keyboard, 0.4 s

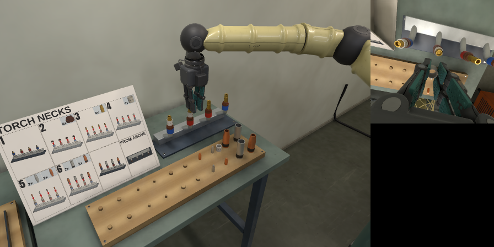R 23 475 780, 0 100 -1, 86 0 50, 17. Camera 643, -1 58 81, 100 2 0

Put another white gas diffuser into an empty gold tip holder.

> d43 r7 w65 x7
